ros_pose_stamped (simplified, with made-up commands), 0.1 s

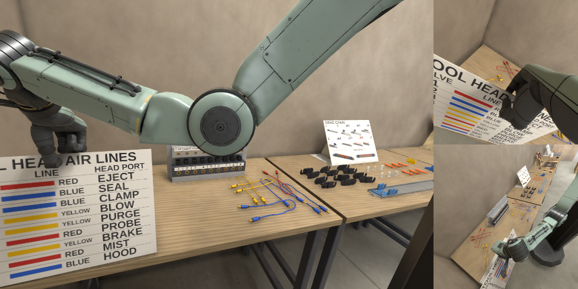R 707 162 263, -1 5 -100, 61 -79 -4, 0, tips 22 46 126, 25 63 131, 8 54 76, -14 52 67. Base. Camera 182 386 491, 41 -85 -32, -89 -45 6
pose: {position: {x: 0.7067, y: 0.1622, z: 0.2629}, orientation: {x: -0.946, y: -0.322, z: -0.005, w: 0.024}}
gripper: {position: 0.0000}
thumb: {thumb_x: 0.0216, thumb_y: 0.0459, thumb_z: 0.1264}
index: {index_x: 0.0251, index_y: 0.0632, index_z: 0.1306}
middle: {middle_x: 0.0080, middle_y: 0.0543, middle_z: 0.0761}
ring: {ring_x: -0.0136, ring_y: 0.0520, ring_z: 0.0670}
base: {forward: 0.0000, left: 0.0000, turn_left: 0.000}

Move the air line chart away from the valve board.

pose: {position: {x: 0.7205, y: 0.1462, z: 0.2459}, orientation: {x: -0.944, y: -0.325, z: 0.015, w: 0.061}}
thumb: {thumb_x: 0.0241, thumb_y: 0.0550, thumb_z: 0.1232}
index: {index_x: 0.0269, index_y: 0.0530, index_z: 0.1245}
middle: {middle_x: 0.0081, middle_y: 0.0539, middle_z: 0.0762}
base: {forward: -0.0002, left: 0.0000, turn_left: 0.001}
